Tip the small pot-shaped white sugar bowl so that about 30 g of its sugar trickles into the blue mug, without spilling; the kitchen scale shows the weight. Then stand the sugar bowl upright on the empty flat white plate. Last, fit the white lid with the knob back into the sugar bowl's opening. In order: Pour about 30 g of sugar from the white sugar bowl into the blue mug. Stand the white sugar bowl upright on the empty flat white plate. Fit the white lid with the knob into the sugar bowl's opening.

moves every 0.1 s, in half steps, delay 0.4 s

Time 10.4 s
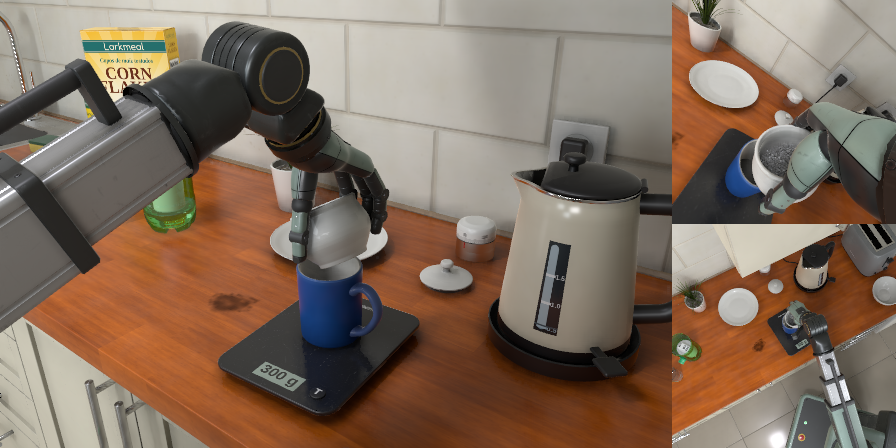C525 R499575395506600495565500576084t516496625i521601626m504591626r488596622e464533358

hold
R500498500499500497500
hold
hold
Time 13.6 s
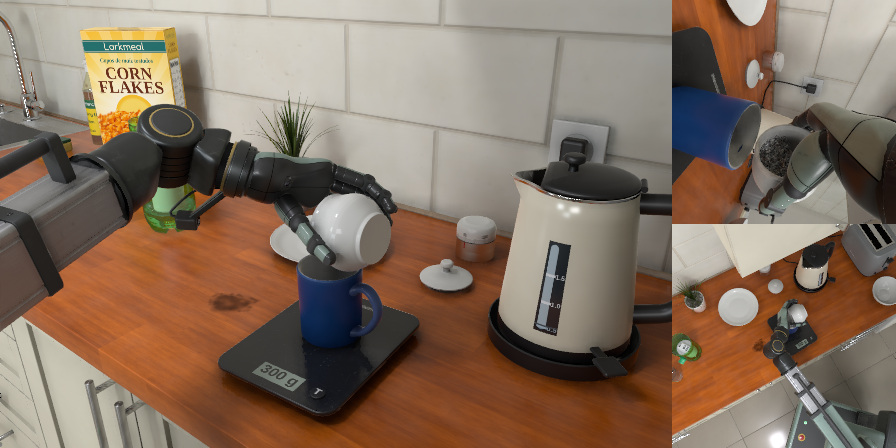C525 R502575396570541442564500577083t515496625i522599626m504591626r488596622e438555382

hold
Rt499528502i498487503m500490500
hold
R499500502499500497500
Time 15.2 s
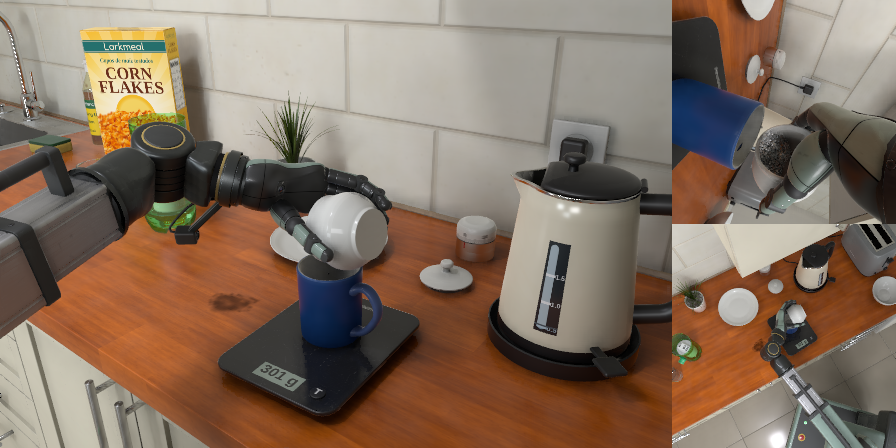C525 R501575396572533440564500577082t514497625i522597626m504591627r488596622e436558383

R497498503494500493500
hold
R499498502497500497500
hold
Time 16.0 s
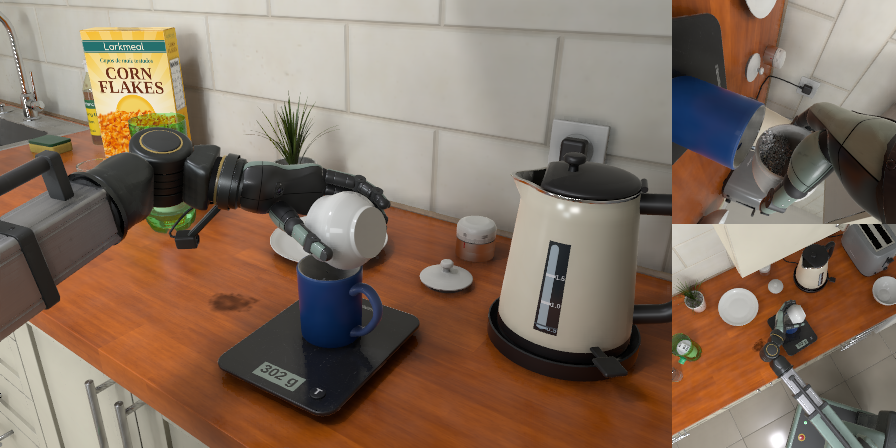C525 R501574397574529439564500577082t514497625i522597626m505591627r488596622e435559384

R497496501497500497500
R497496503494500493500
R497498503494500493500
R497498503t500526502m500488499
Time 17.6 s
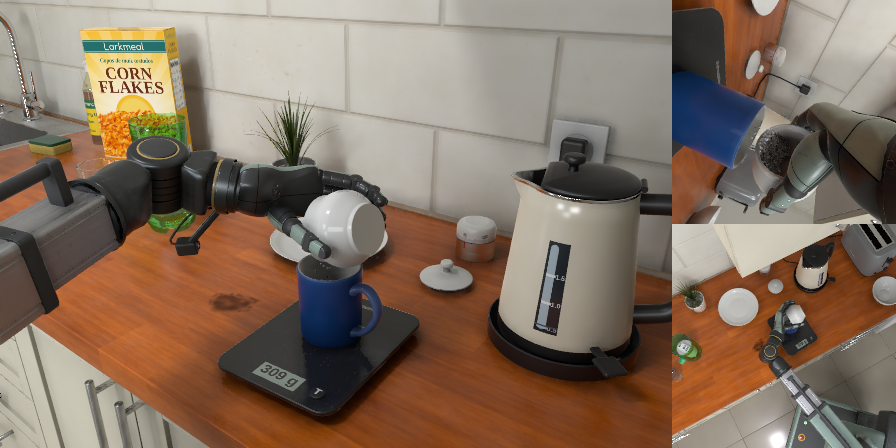C525 R500574397575522438564500577082t515497625i521597626m504591627r488596622e434562385

hold
hold
hold
R499498502495500496500
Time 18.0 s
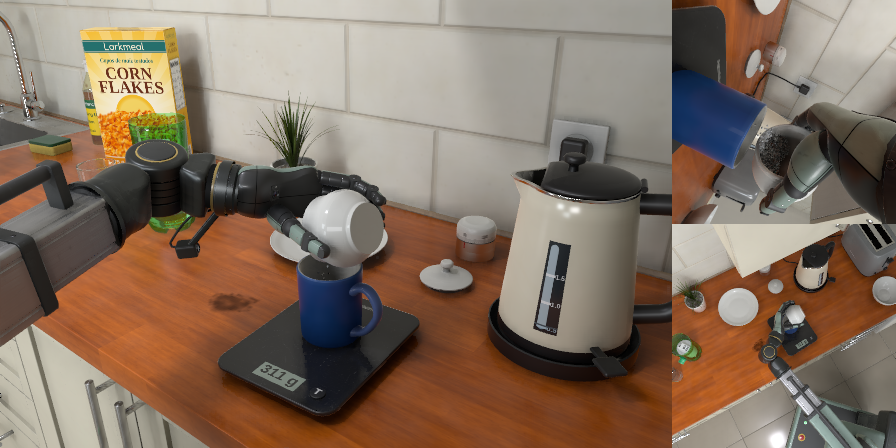C525 R500574397575521437564500577082t515497625i521597626m504591627r488596622e434562385

R497498503494500493500
R497498503494500493500
hold
hold
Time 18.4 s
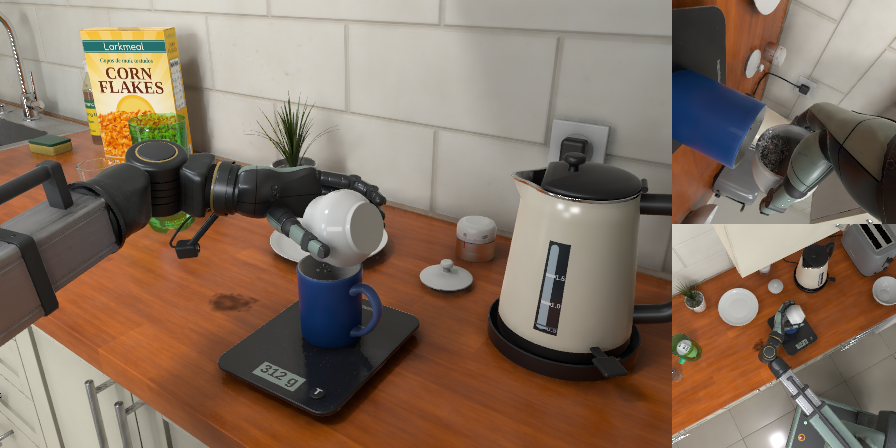C525 R500574397575520437564500577082t515497625i521597626m504591627r488596622e434562385

Rt501526502i499489502m499488499
hold
hold
hold
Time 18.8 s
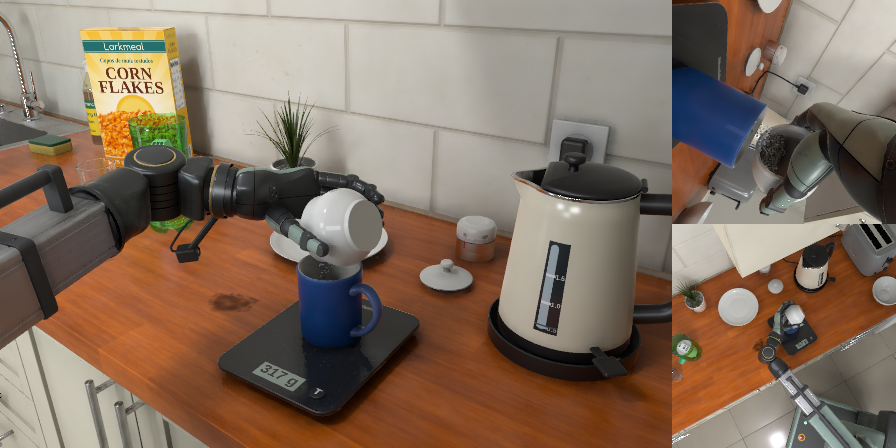C525 R500574397576517437564500577082t515497625i521597626m504591627r488596622e433564385

hold
hold
hold
hold
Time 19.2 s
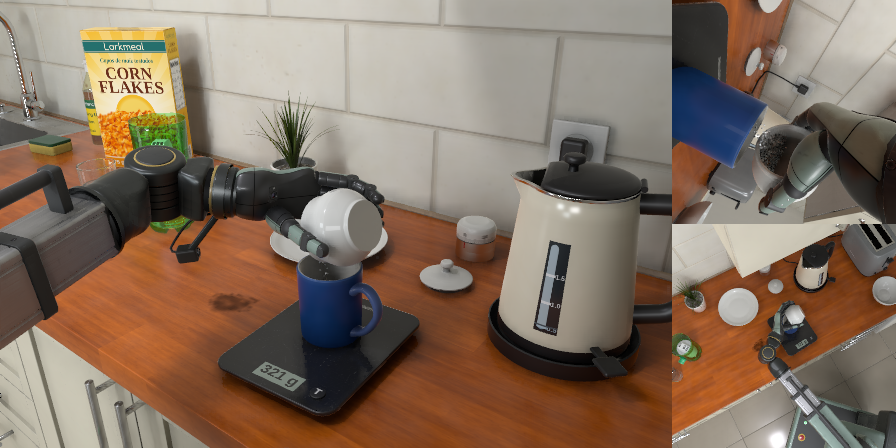C525 R500574397576517437564500577082t516497625i521597626m503591627r488596622e433564386

hold
Rt499526502m501489499
hold
hold
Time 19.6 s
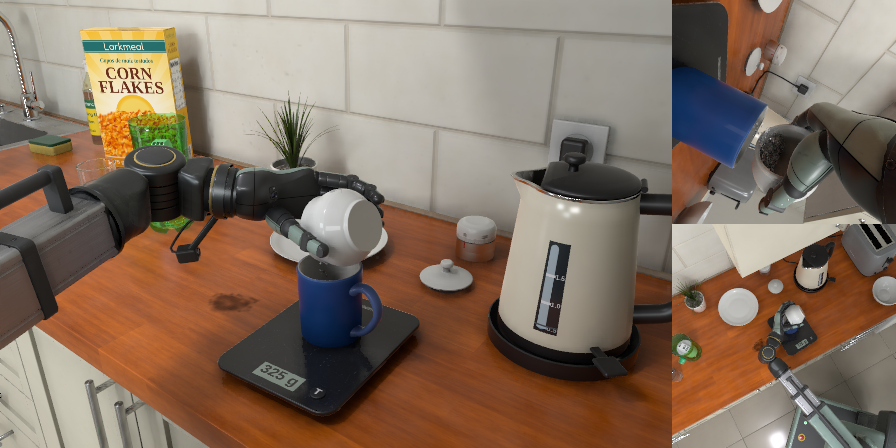C525 R500574397576517437564500577082t516497625i521597626m503591627r488596622e433564385

R503498497509500510500
R509500493519500523500
R513498490527500533500
R513496490530500537500t498526502i500490502
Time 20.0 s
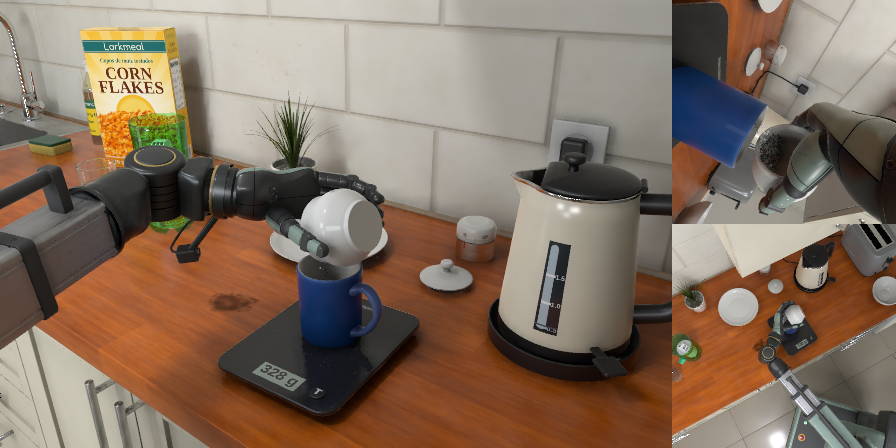C525 R500574397576517437564500577082t516497625i521598626m504591627r488596622e433564385

R509496493523500527500
R503496497515500517500
hold
R500496500
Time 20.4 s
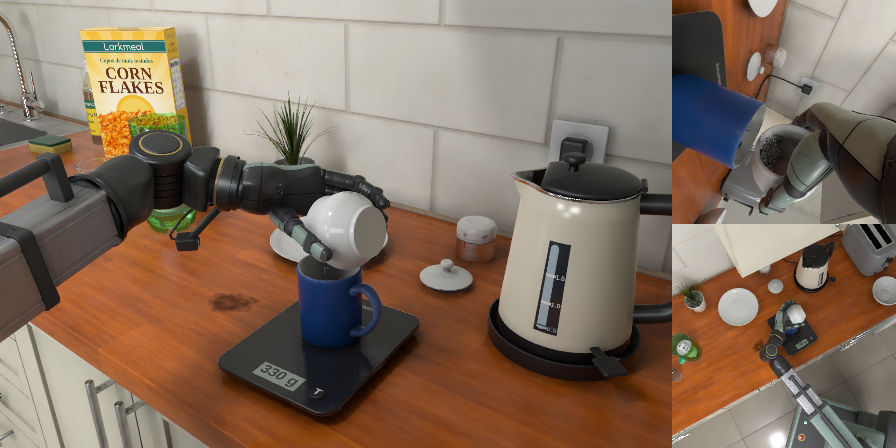C525 R501575396572534440564500577082t515497625i521598626m504591627r488596622e436558383

hold
hold
hold
hold
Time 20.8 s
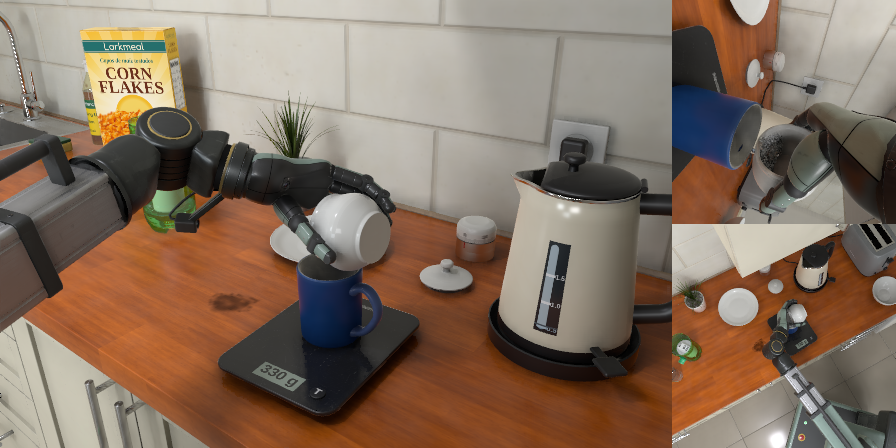C525 R502575396569543442564500577082t515497625i522598626m504591627r488596622e438554382

R503498497511500511500
R507496494519500523500
R510494491527500533500
R512492492531500539500
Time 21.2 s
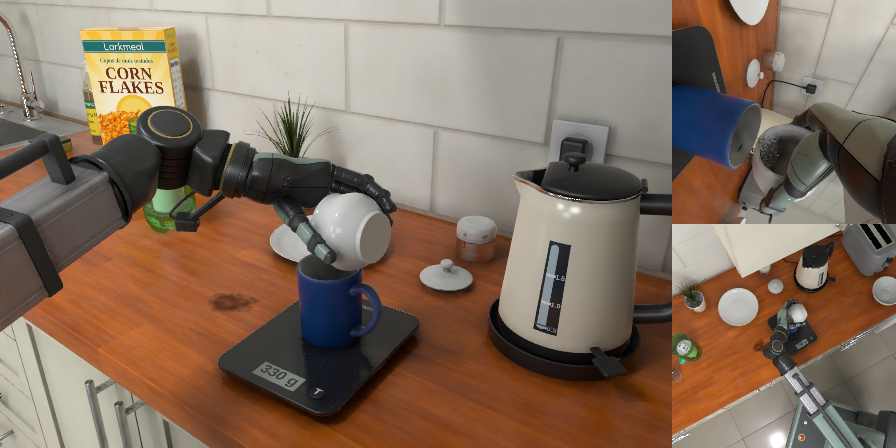C525 R502575396569543442564500577082t515497625i522598626m504591627r488596622e438554381

R512492492533500540500
R512492492533500540500
R510494491533500540500
R509494493533500540500
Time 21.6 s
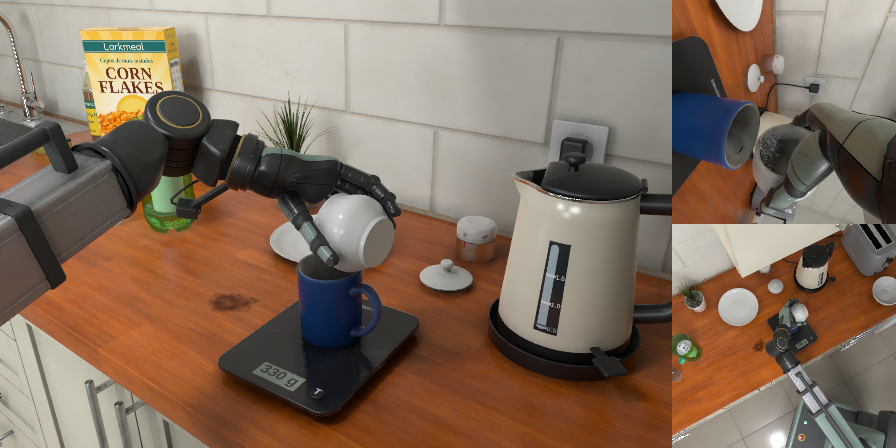C525 R503575395562559448564500577082t515497625i522598626m504592627r488596622e442548378

R507494499535500541500
R505490509536502539500
R500484530537506537500
R495480554537510535500
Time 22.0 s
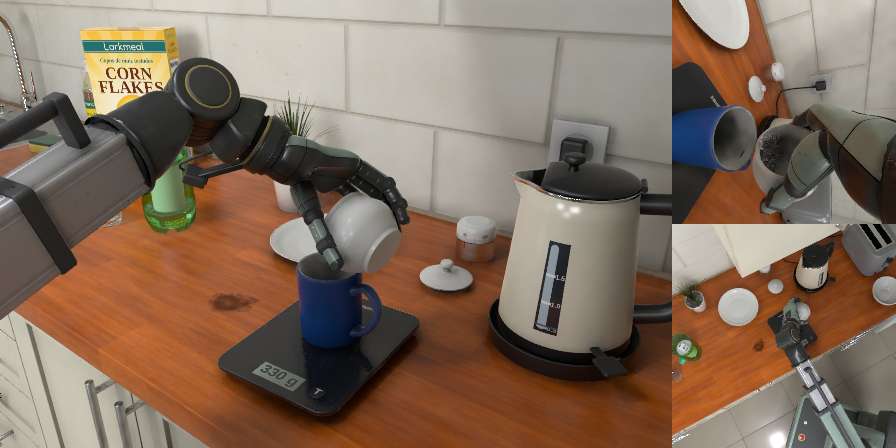C525 R504575394545581462564500577082t514497625i522598626m504592627r488596622e450540372

R492476577538512533500
R489478589538514533500
R488480595538516533500
R485484602538516533500
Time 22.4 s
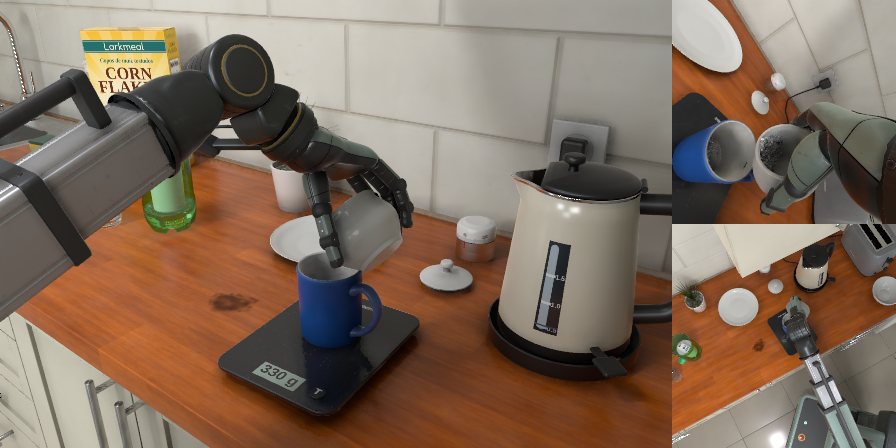C525 R504574398529593476566498575082t514497625i522598626m504592627r488596622e458535369

R484490610538516533500
R482496620538514533500
R481502629538514533500t501526502i498489502
R480508637536514533500
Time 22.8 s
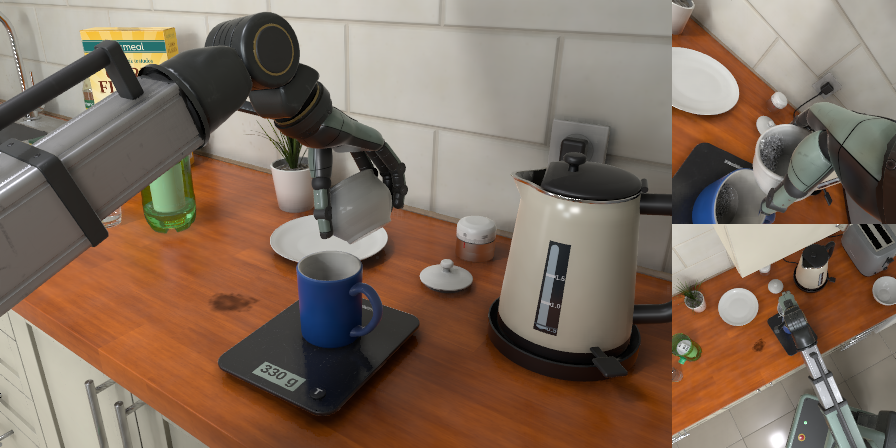C525 R501572414509600497573496568082t514497625i522598626m504592627r488596622e463531376

R478514640536514533500
R477518642537514531500
R478532640535514530500
R478548634532514527500
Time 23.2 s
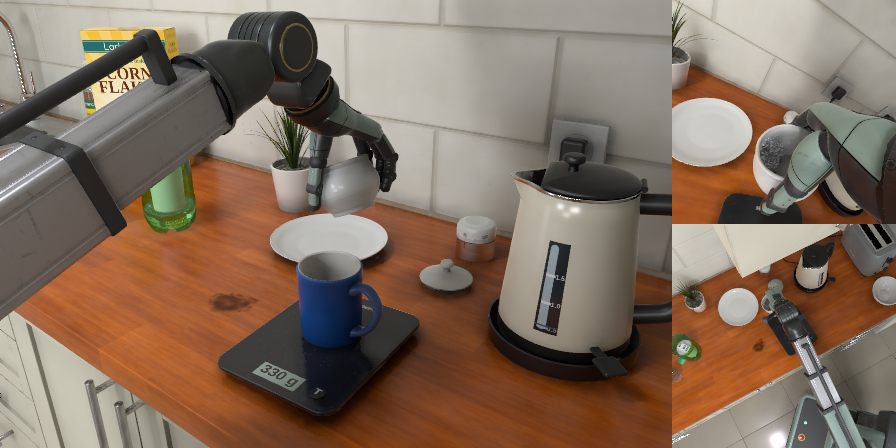C525 R498572435492598516579496561082t514498625i521598626m503592627r488596622e467531387

R480574620526510522500
R483594603519508517500
R486604579513506510500
R489604558
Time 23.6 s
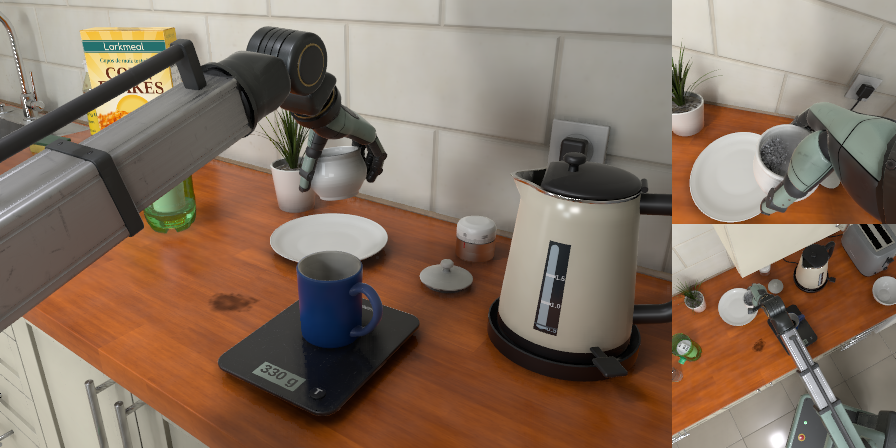C525 R495576454480592533583498556082t514498625i521598626m503592627r488596622e469538400

R492586536
R495564522502500501500
R497536512
Rt502526502
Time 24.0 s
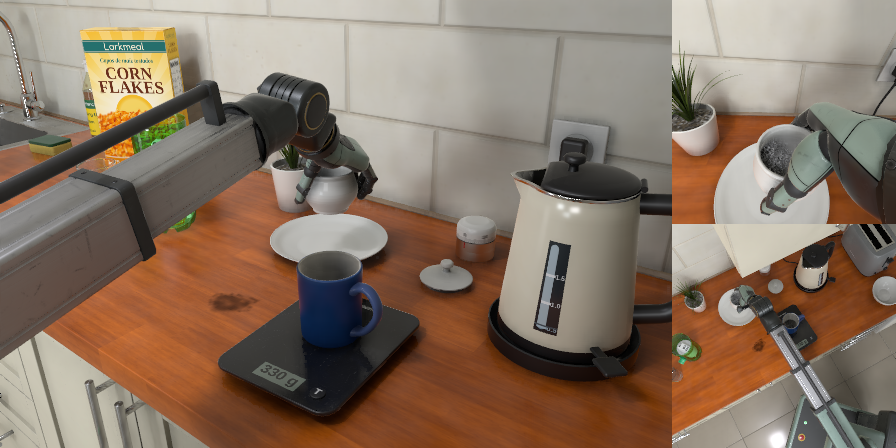C525 R492593470475587542585500552082t514498625i521598626m503592627r488596622e469552410

hold
hold
hold
hold
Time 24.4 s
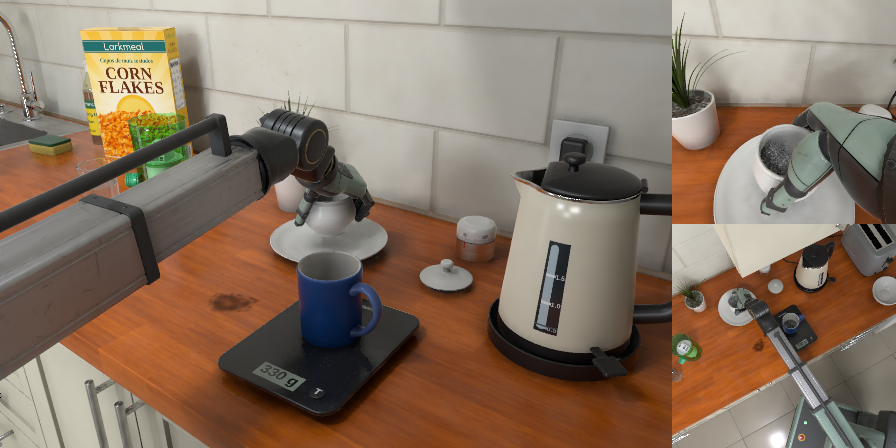C525 R492599472475587542585499552082t514498625i521598626m503592627r488596622e469559413

hold
hold
hold
R498508499
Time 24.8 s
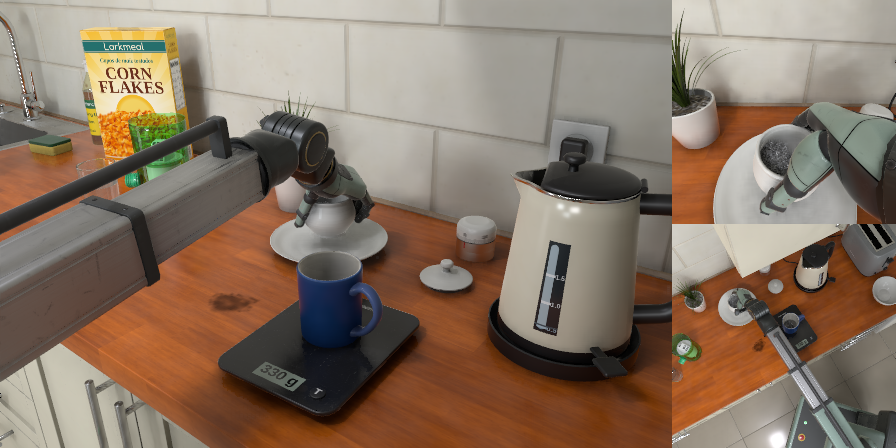C525 R492599472475587542585499552082t514498625i521598626m503592627r488596622e469560413

R498516499498500499500
R498524499
R498526499497500501500
R498526499
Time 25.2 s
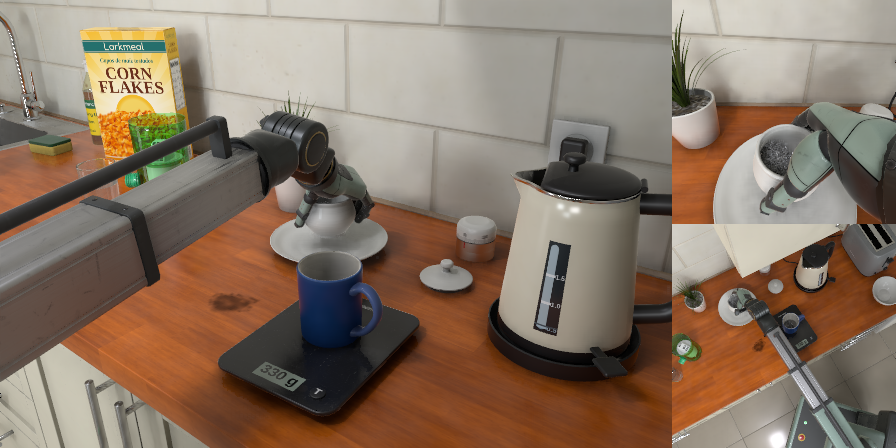C525 R492600472475587542585499552082t514498625i521598626m503592627r488596622e469560413

R500522500
hold
R500506500
hold
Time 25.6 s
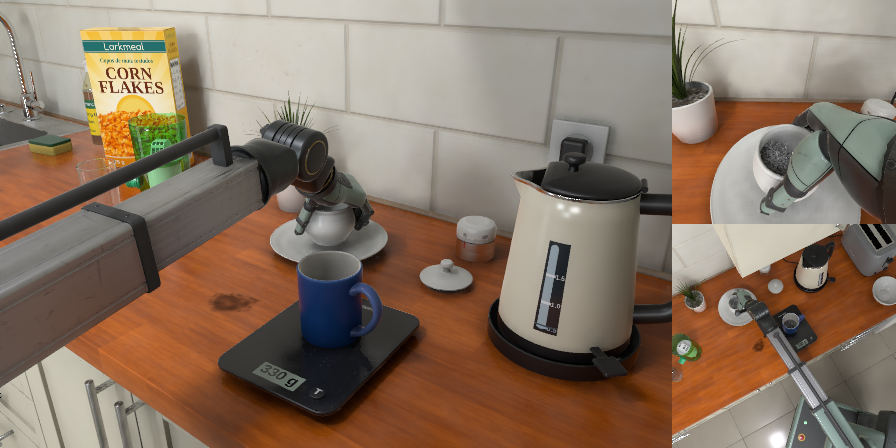C525 R492604472474587541585500552082t514498625i521598626m503592627r488596622e469563413

hold
Rt500513502i500495502m500494500
Rt499500500i500499500m499500500
Rt500499500i500499500m500501500r500501500
hold
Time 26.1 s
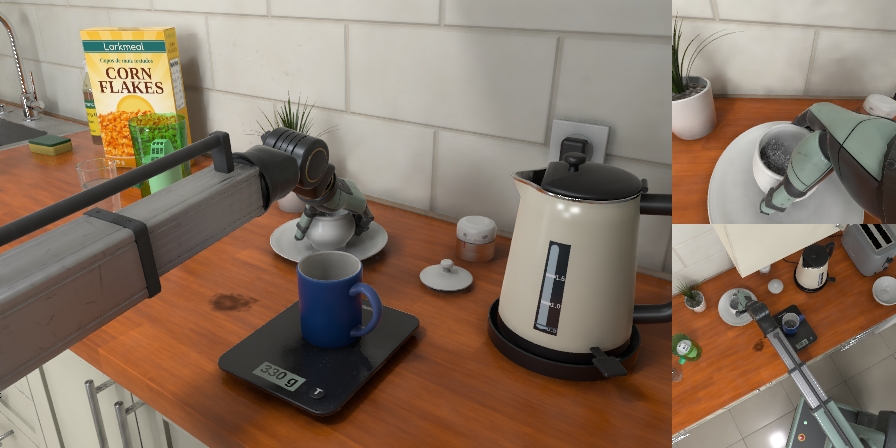C525 R492605472475587541585500552082t515498625i521598626m504592627r488596622e469564413

Rt501504501i499496501m500502500r500502500
Rm500502500r500502500
Rt501505502i499498501m500504500r500504500
R497502501t501505502
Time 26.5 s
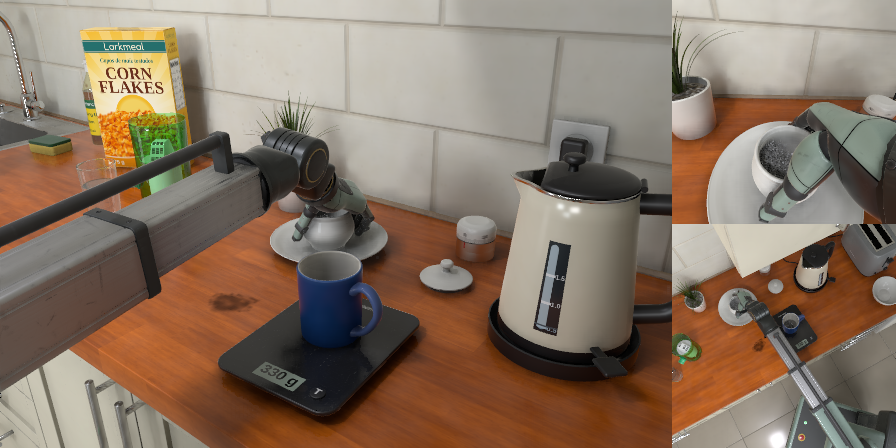C525 R492605472475587541585500552094t514490623i522604625m503592627r488596622e469564413

Rt501506502
Rt501508502i499497501
Rt501504501i499498500m501503498r500503500
Rt500505501i500496501m501502498r500499500
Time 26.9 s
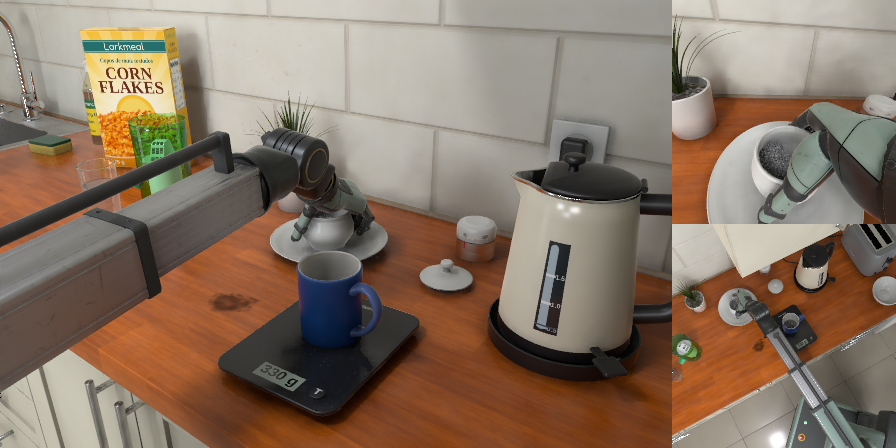C525 R492605472475587541585500552096t514487623i521605624m503596627r487600622e469564413

Rt500506502i500494502m500500499r500496500
Rt500505502i500497501m500499500
Rt500504501m500501500
Rt500504501i499499500
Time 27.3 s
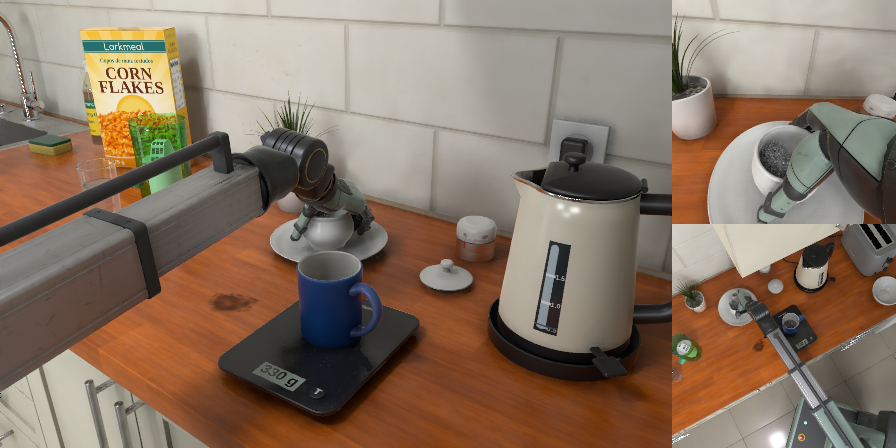C525 R492605472475587541585500552096t515489623i521604625m504598625r487601622e469565413

Rt500503501
Rt500501501
R500494500i500500501
R501482498t500503501
